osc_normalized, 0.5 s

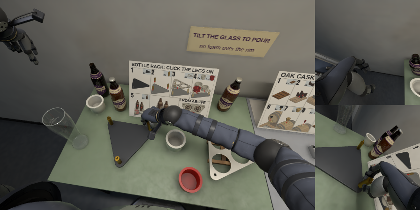R 465 104 936, 3 3 -100, 50 87 4, 12, tips 15 34 123, 23 61 125, 6 61 125, -10 43 56, -22 41 51. L 531 548 1233, 0 8 -100, -75 -66 -5, 42, tips 15 -19 125, 24 -75 125, 6 -75 125, -10 -40 66, -22 -39 60. Base. Head 9 54. Camera 122 12 1598, 57 9 -81, 15 -99 0

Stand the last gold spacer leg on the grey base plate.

[0.005, -0.012, -0.062, 0.128, -0.170, -0.001, 1.00, 0.000, 0.000, 0.000, 0.000, 0.000, 0.000, 0.000, 0.000, 0.000, 0.000, 0.000, 0.000, 0.000, 0.000, 0.000, 0.000, 0.000, 0.000, 0.000, 0.000, 0.000, 0.14, 0.000, 0.000, 0.000, 0.000, 0.000, 0.000, 0.000, 0.000, 0.000, 0.000, 0.000, 0.000, 0.000, 0.000, 0.000, 0.000, 0.000, 0.000, 0.000, 0.000]
